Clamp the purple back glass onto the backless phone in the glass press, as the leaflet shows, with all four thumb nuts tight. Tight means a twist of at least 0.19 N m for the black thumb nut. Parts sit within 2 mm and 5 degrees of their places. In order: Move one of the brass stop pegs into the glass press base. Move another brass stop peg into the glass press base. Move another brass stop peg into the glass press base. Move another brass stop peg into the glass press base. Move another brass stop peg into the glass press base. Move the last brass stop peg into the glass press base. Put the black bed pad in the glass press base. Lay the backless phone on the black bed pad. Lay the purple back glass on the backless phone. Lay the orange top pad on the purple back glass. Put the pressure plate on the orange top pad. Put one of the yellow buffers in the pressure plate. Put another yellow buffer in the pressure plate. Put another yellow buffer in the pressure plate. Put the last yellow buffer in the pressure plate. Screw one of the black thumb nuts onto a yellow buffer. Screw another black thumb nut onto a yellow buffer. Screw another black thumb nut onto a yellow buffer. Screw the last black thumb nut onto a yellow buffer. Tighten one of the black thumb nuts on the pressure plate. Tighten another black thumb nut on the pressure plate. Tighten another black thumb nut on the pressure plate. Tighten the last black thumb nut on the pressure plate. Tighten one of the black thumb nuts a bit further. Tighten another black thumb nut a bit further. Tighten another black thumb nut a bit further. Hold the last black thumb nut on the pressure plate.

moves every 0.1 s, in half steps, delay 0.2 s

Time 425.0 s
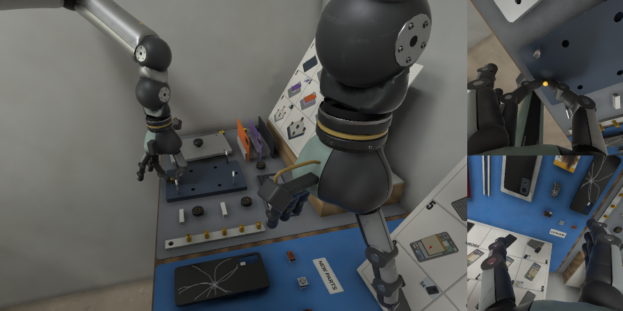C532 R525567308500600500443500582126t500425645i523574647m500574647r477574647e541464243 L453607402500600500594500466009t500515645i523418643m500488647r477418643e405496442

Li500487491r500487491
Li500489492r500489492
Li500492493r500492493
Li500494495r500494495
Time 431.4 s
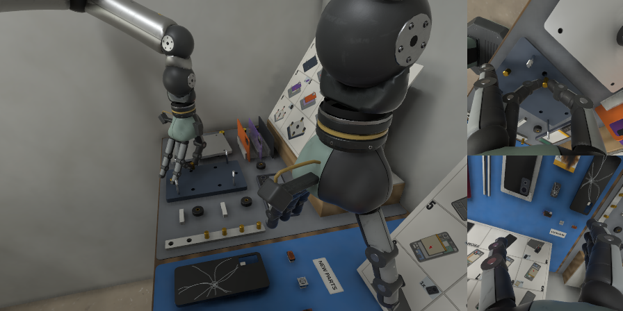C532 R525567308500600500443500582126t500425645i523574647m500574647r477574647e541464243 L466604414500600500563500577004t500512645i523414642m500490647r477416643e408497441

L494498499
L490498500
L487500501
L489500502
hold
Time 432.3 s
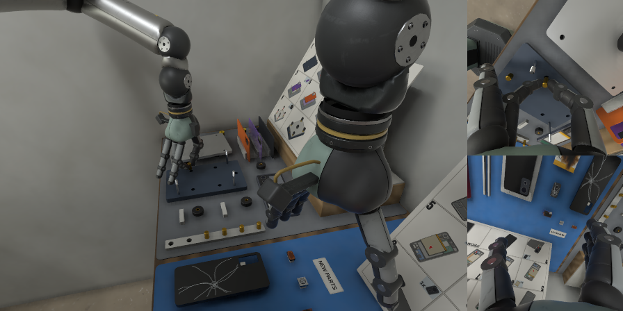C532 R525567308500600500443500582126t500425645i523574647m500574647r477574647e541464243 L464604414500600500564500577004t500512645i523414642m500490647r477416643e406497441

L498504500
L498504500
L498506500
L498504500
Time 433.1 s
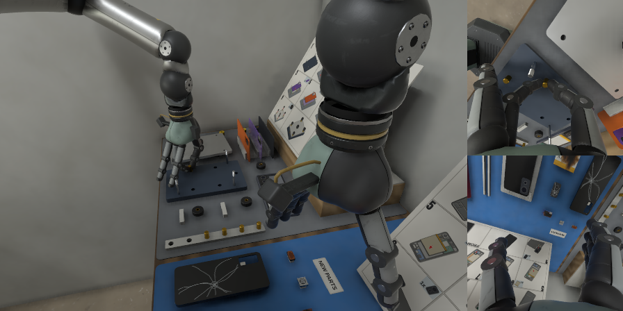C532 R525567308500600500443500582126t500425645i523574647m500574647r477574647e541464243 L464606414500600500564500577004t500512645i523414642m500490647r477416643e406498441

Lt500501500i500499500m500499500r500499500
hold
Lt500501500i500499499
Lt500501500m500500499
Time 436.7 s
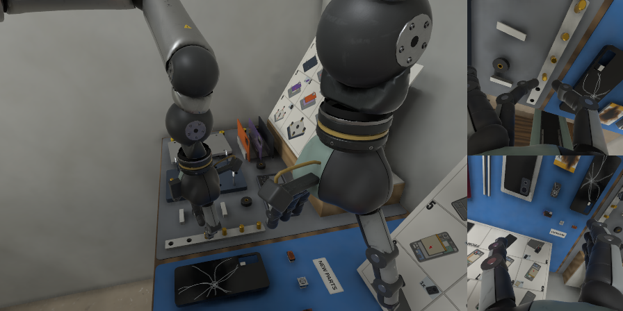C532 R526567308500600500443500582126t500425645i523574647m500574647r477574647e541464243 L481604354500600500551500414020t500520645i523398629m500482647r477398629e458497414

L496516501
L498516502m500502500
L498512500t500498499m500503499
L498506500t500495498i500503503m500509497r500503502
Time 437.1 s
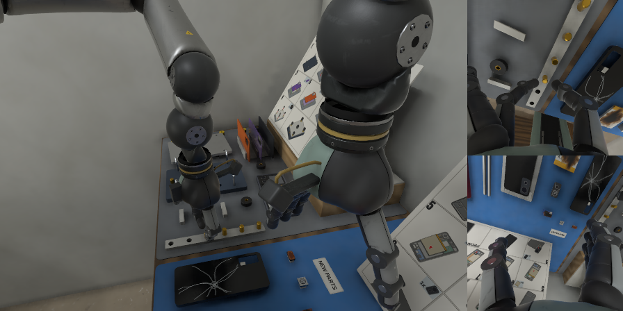C532 R526567308500600500443500582126t500425645i523574647m500574647r477574647e541464243 L481607354500600500551500414020t500520645i523398629m500482647r477398629e457499414

L498502502t500497500i500499500m500503500r500500499
Lt500496500m500504500r500499499
Lt500497501i500499499m500502501
Lt500496501m500504501
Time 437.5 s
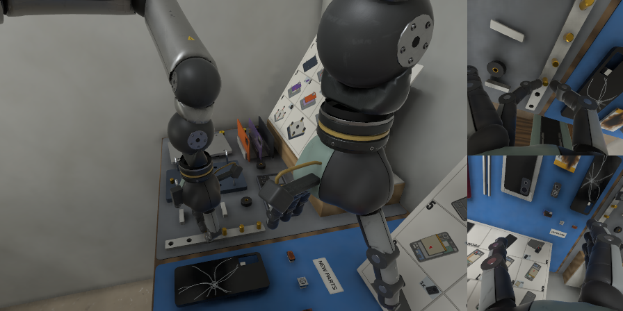C532 R526567308500600500443500582126t500425645i523574647m500574647r477574647e541464243 L481608355500600500551500414011t500517644i523398630m500488645r477400631e458500414

Lt500496500m500504500
L498500500t500499500m500501500
Lt500496498i500499499m500507497r500502502
Lt500492496i500502501m500513493r500506505
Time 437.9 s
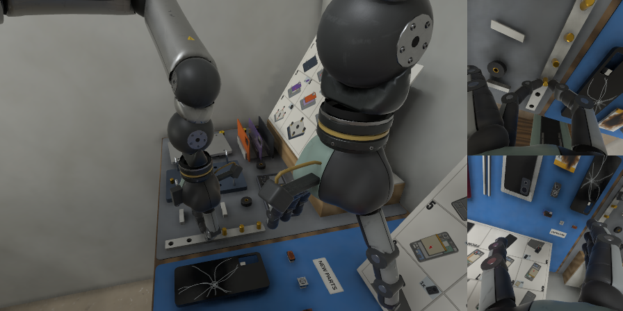C532 R526567308500600500443500582126t500425645i523574647m500574647r477574647e541464243 L481608355500600500551500414007t500514645i523400631m500489647r477397629e457500414

L496496499t500489495i500505504m500518491
L496494499i500506505r500506505
L498492500i500505504r500506505
L498490500i500504502r500506505
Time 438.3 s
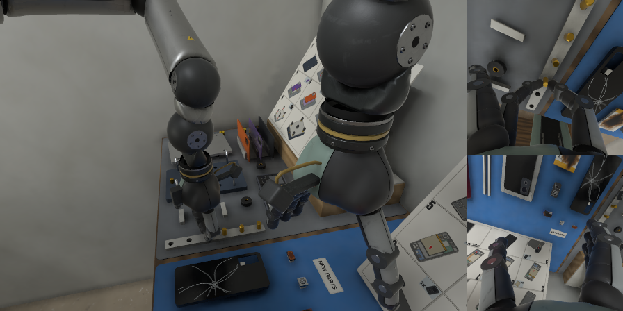C532 R526567308500600500443500582126t500425645i523574647m500574647r477574647e541464243 L480608355500600500551500414004t500513644i523405636m500490646r477402633e457500414

L498486502i500503502r500507505
L496480507r500507504
L486464534500488500500i500505503r500506504
L475450568498470500500i500504503r500506504
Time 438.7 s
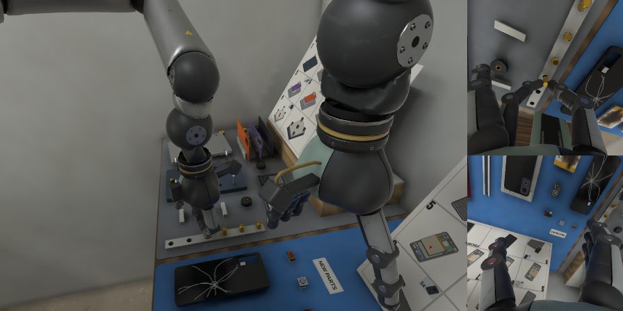C532 R526567308500600500443500582126t500425645i523574647m500574647r477574647e541464243 L480606355500600500551500414004t500513644i523410639m500490646r477407637e457499414

L464454597498458500500r500507504
L456472613500454500500i500502501r500504502
L456500613500454502500i500498499e396488563
L462526606500456502500r500501500
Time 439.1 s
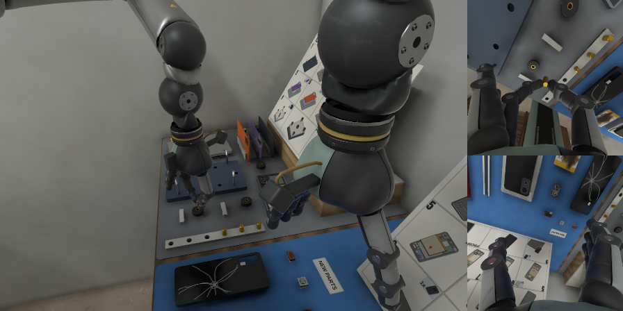C532 R526567308500600500443500582126t500425645i523574647m500574647r477574647e541464243 L475597371501600500570499428004t500513644i523413642m500490646r477416643e445492426

L473534576502468500500i500500499r500502501
L485528538502484500500i500500499r500503501
L495514513t500490496i500501500r500503501
Li500505502r500503501
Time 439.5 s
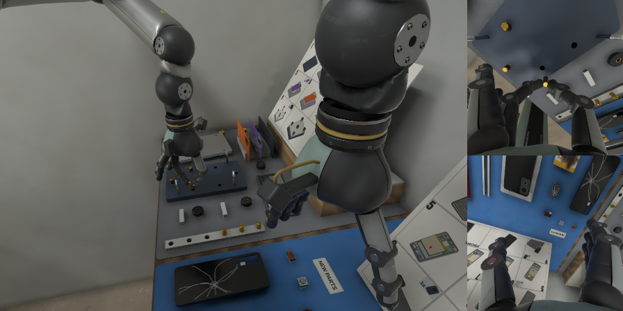C532 R525567308500600500443500582126t500425645i523574647m500574647r477574647e541464243 L468602391500600500587500450004t500513644i523414641m500490646r477418644e425493436

L498500498i500507504r500502501
hold
Li500505502
L502500502
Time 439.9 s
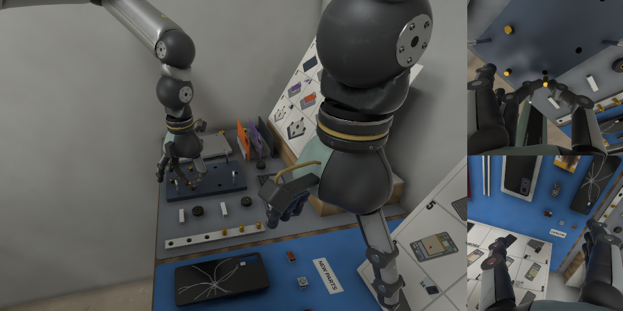C532 R526567308500600500443500582126t500425645i523574647m500574647r477574647e541464243 L468603391500600500587500451004t500513644i523418643m500490646r477422645e424494437

L503500507
L502500509
L500502508
L499504504
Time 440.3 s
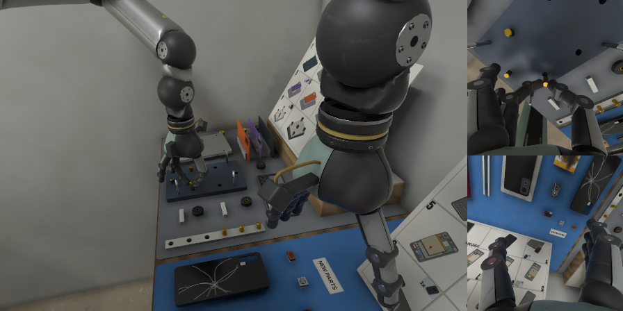C532 R526567308500600500443500582126t500425645i523574647m500574647r477574647e541464243 L468603392500600500587500451004t500513644i523422645m500490646r477422645e424494437

L498504502
L498504500
L498504500
hold
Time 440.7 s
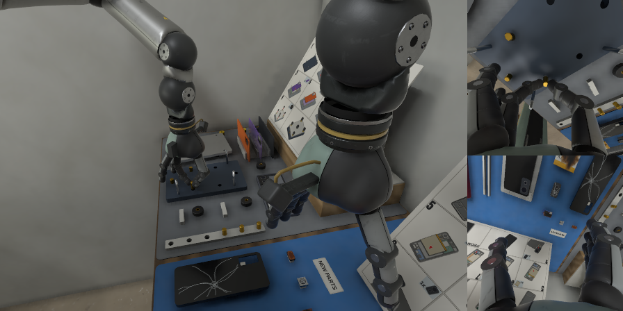C532 R525567308500600500443500582126t500425645i523574647m500574647r477574647e541464243 L469605394500600500587500451004t500513644i523422645m500490646r477422645e423494437

L498502500
L500504500
L500506500
L500506498
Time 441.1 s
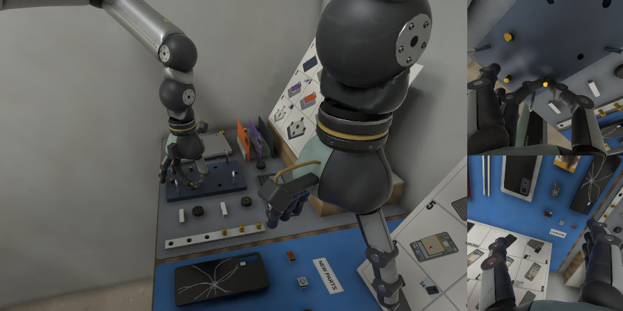C532 R525567308500600500443500582126t500425645i523574647m500574647r477574647e541464243 L468605394500600500587500451004t500513644i523422645m500490646r477422645e423495437

hold
hold
L498500500t500491496m500515493
Lt500496498m500507497
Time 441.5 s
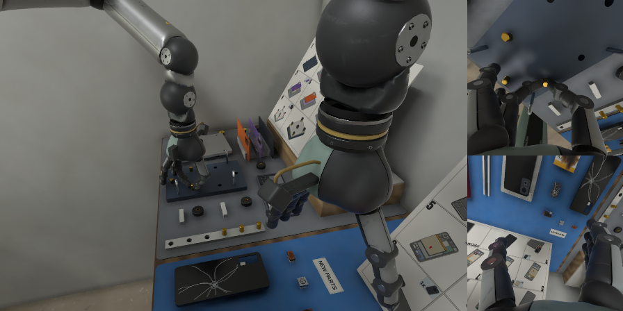C532 R525567308500600500443500582126t500425645i523574647m500574647r477574647e541464243 L469607394500600500587500451004t500512644i523422645m500490646r477422645e424496437

Lt500501500m500500501
Lm500499500
Lt500501500
Lt500501500m500500499
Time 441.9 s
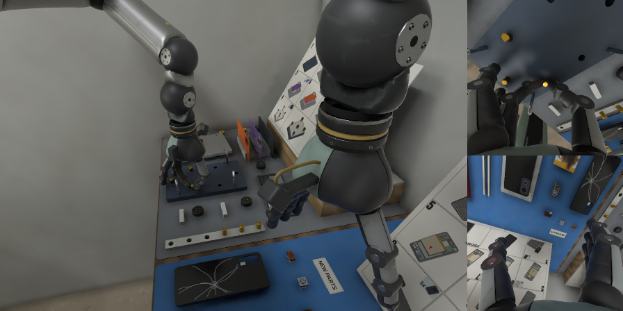C532 R525567308500600500443500582126t500425645i523574647m500574647r477574647e541464243 L469607394500600500587500451007t500513644i523422645m500489647r477422645e424496437

Lt500502500m500499499
Lt500506500i500495498m500494500r500495498
Li500487493r500486492
Lt500504500i500486492r500484491
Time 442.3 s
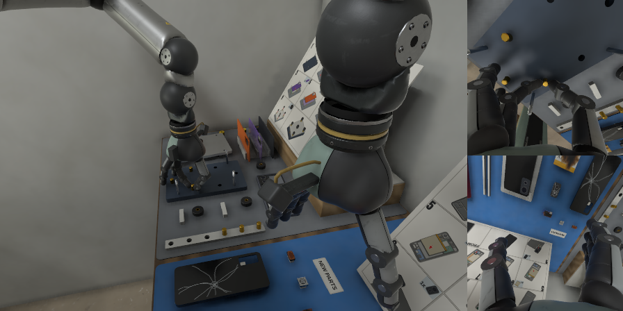C532 R525567308500600500443500582126t500425645i523574647m500574647r477574647e541464243 L469607394500600500587500451009t500515645i523422645m500488646r477422645e424496437

Li500486492r500487491
Li500489492r500487491
Li500490493r500491493
L498494500i500494495r500493494
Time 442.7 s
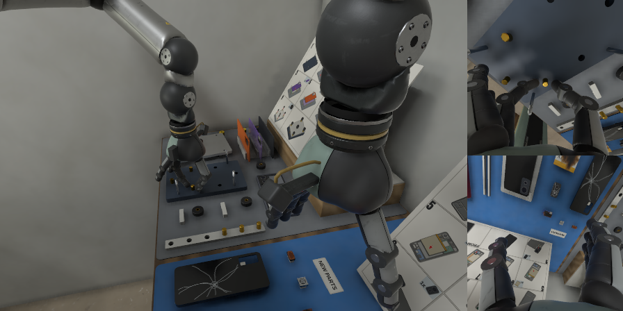C532 R525567308500600500443500582126t500425645i523574647m500574647r477574647e541464243 L469607394500600500587500451019t500519645i523409638m500483646r477407637e424496437

L498490500i500493494m500499500r500497497
L505480489500506500500i500496496
L515468470500514500500
L529460443500528500500
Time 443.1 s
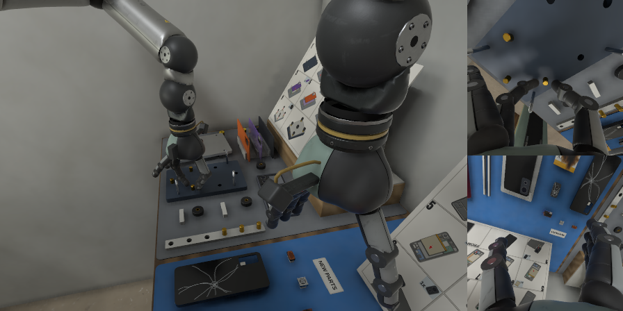C532 R525567308500600500443500582126t500425645i523574647m500574647r477574647e541464243 L469605393500600500587500450020t500520645i523398630m500482646r477399630e423495437

L543456417500544500500e580474462
L555468401500552500500e598478448
L558488396500554500500e603492435
L558512396500556500500
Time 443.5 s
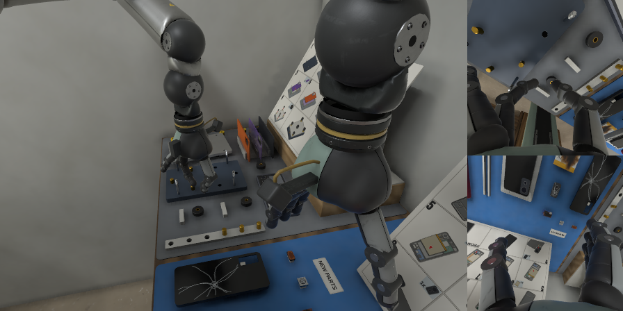C532 R525567308500600500443500582126t500425645i523574647m500574647r477574647e541464243 L476597380500600500571500430020t500520645i523398629m500481647r477398629e434491432

L554530405500554500500
L537534434498536500500
L515526469498514498500
L499514494
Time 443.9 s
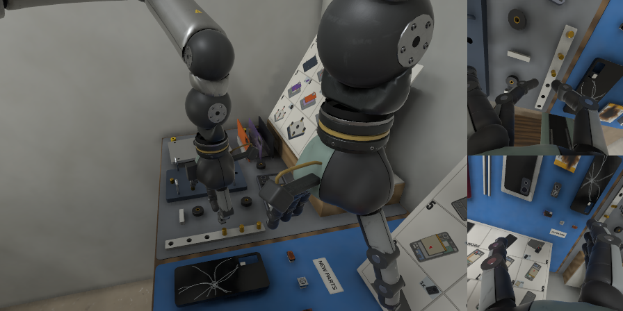C532 R526567308500600500443500582126t500425645i523574647m500574647r477574647e541464243 L489601358499600500538500407020t500520645i523398629m500482647r477398629e456492416

L496506501
L498500502
hold
hold
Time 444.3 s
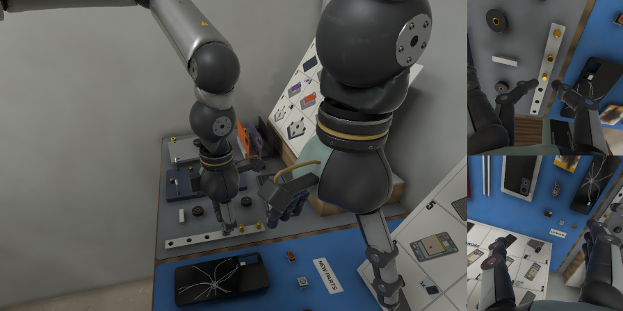C532 R525567308500600500443500582126t500425645i523574647m500574647r477574647e541464243 L490604356500600500535500406020t500520645i523398629m500481647r477398629e459496412

L498504502500502500500
L497512503
L497516503t500498500i500501501m500504499
L498516502t500501500i500499500m500501500
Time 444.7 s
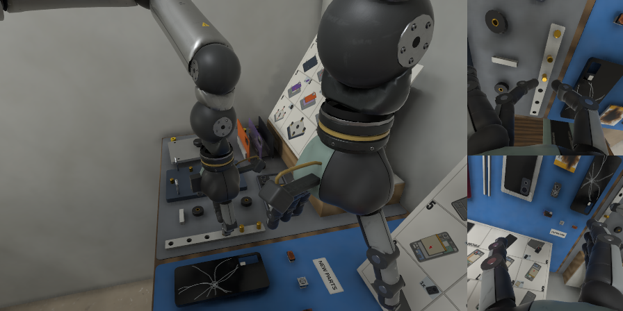C532 R526567308500600500443500582126t500425645i523574647m500574647r477574647e541464243 L490605356500600500535500406020t500520645i523398629m500481647r477398629e459496412

L498512500t500500501
L498508500t500496499i500502501m500505498r500501501
Lt500498500i500501501m500501500r500499500
Lt500495500m500504500
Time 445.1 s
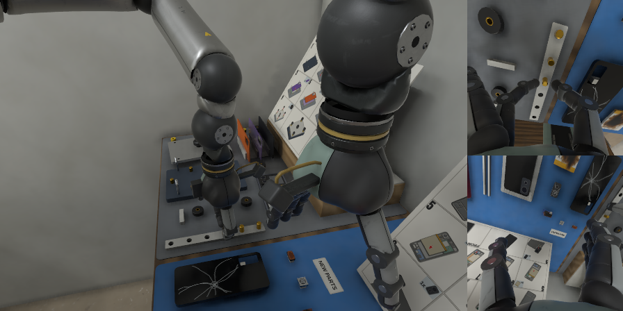C532 R526567308500600500443500582126t500425645i523574647m500574647r477574647e541464243 L490608356500600500535500406019t500520645i523397629m500483646r477398629e459498412

Lt500496500m500502501
Lm500503501
Lt500496500m500504500
Lt500496500m500504500
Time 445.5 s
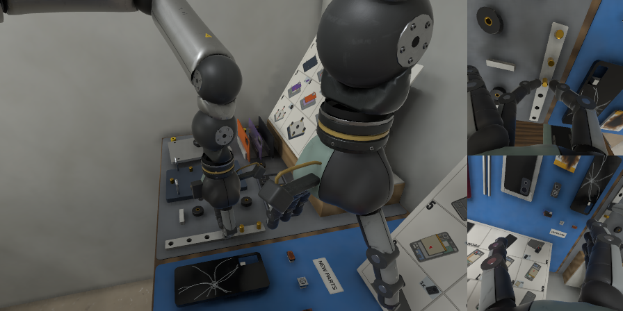C532 R526567308500600500443500582126t500425645i523574647m500574647r477574647e541464243 L490608357500600500535500406011t500515645i523398630m500487646r477397629e459498412

Lt500496500m500505500
Lt500498499m500505498r500501501
Lt500494497i500503502m500512494r500504504
Lt500490495i500506505m500518491r500506505
Li500507505r500507506
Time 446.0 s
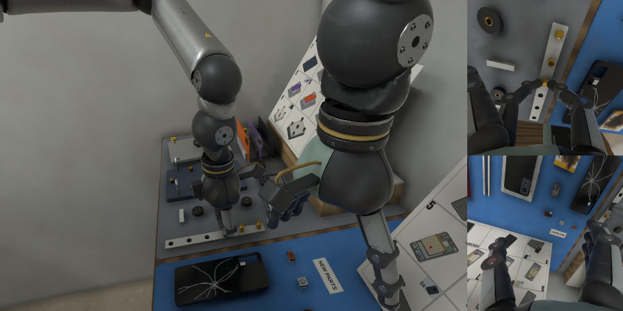C532 R526567308500600500443500582126t500425645i523574647m500574647r477574647e541464243 L490608357500600500535500406006t500513645i523398629m500488647r477397629e459498412

Lt500489495i500506505r500509507
Li500506505r500506504
L496494499i500507504r500505503
L496490499i500507505r500502501
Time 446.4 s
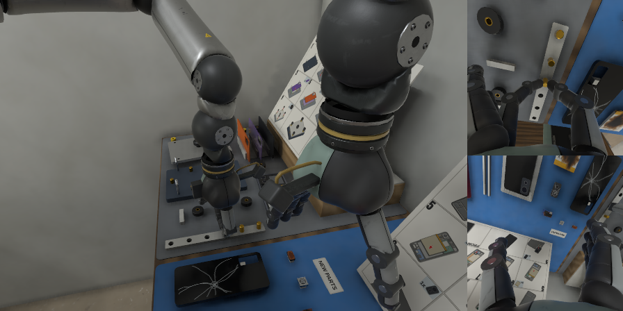C532 R526567308500600500443500582126t500425645i523574647m500574647r477574647e541464243 L490608357500600500535500406004t500512644i523404634m500490646r477405635e459498412

L498490502
L497486503i500507504r500497498
L497482505i500505503
L495478523500476500500
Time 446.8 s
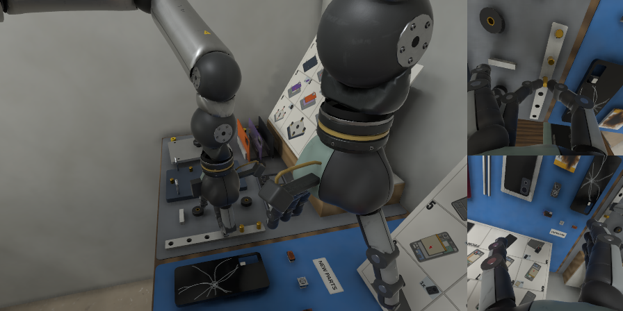C532 R526567308500600500443500582126t500425645i523574647m500574647r477574647e541464243 L490607357500600500535500406004t500512644i523411639m500490646r477415642e459498412

L494472548500442500500i500503502
L492468566500422500500
L489468575500416500500e448484548
L489474579500412500500i500500499
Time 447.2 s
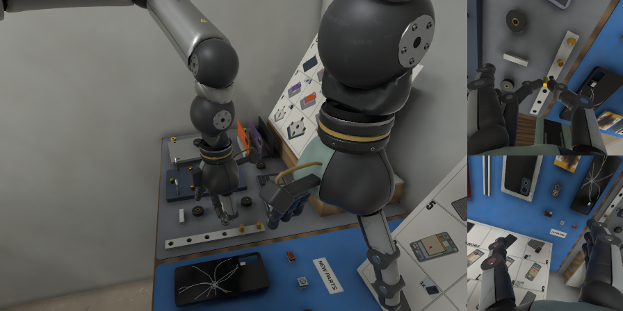C532 R526567307500600500443500582126t500425645i523574647m500574647r477574647e541464243 L490602362500600500553500415004t500512644i523416643m500490646r477415642e455495417

L487482577500412500500
L487490575500412500500
L490492580500410500500i500503501
L491496578500412500500i500505502
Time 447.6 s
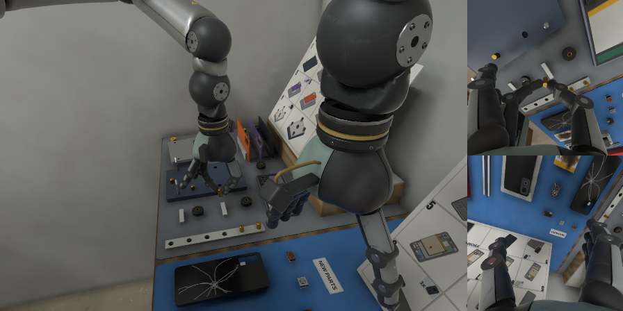C532 R526567308500600500443500582126t500425645i523574647m500574647r477574647e541464243 L488597378500600500594499465004t500512644i523418643m500490646r477414642e443493427

L491500578500412500500e456504523
L491508576502414500500
L493516578502412500500
L491520578500412500500
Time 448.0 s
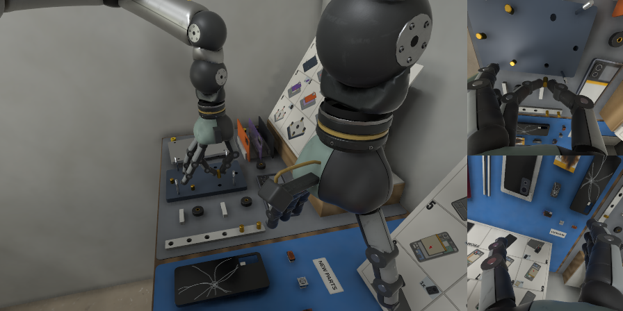C532 R525567308500600500443500582126t500425645i523574647m500574647r477574647e541464243 L486596396500600500595500531004t500512644i523422644m500490646r477414642e431495434

L489518575500414500500
L491518557500436500500
L494518527500468498500
L499512506502490498500
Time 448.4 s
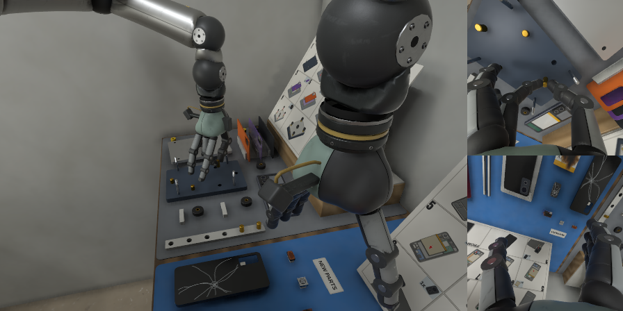C532 R526567308500600500443500582126t500425645i523574647m500574647r477574647e541464243 L485600413500600500555500583004t500512644i523422645m500490646r477414642e422499437

hold
L500498498500500500500
hold
L498500500
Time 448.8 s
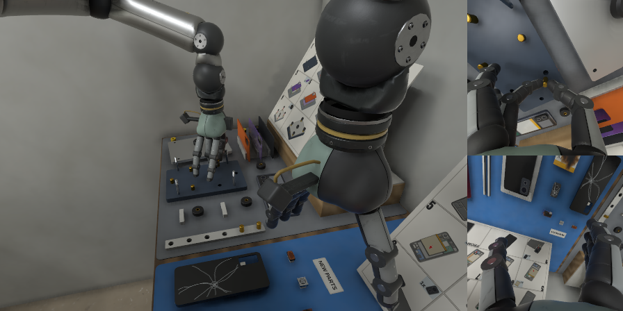C532 R525567308500600500443500582126t500425645i523574647m500574647r477574647e541464243 L484603417500600501542499591004t500512644i523422645m500490646r477414642e421501438

L494500501
L491500502
L489500504
L489500504
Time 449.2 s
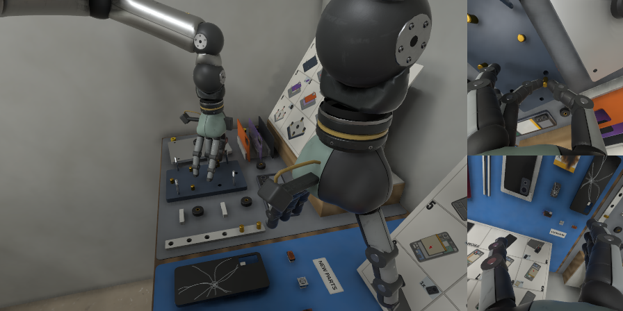C532 R525567308500600500443500582126t500425645i523574647m500574647r477574647e541464243 L484603417500600500542500591004t500512644i523422645m500490646r477414642e420501438

L491502502
hold
L498502500
L498504500
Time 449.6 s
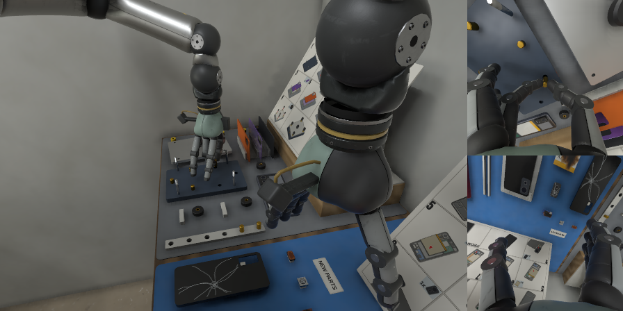C532 R525567308500600500443500582126t500425645i523574647m500574647r477574647e541464243 L482604418500600500542500591004t500512644i523422645m500490646r477414642e419501438

L498504498
L498504498
hold
L498504498
